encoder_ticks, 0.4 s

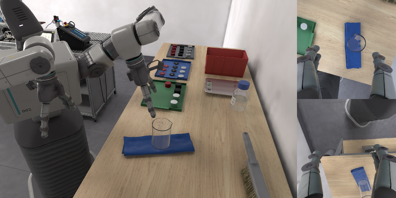R joints 128 19 -82 98 -67 101 129, 420 28 152, 0 0 -100, -71 71 0, 126, tips 0 -76 146, 12 74 146, -12 74 147. L joints -6 127 44 105 -74 97 5, 528 333 183, 18 29 -94, 86 -51 1, 126, tips 0 75 146, 12 -74 146, -12 -74 147. Torso joints 132. Camera 1060 -4 602, -72 43 -55, 52 86 0
3504,2260,1118,3167,1284,3201,3511,126,0,-76,146,12,74,146,-12,74,147,1984,3488,2548,3241,1210,3150,2104,126,0,75,146,12,-74,146,-12,-74,147,132

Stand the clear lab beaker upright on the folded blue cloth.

3505,2261,1120,3167,1285,3202,3510,126,0,-75,146,12,74,146,-12,74,147,2051,3430,2534,3265,1200,3208,2074,126,0,75,146,12,-74,147,-12,-74,146,131
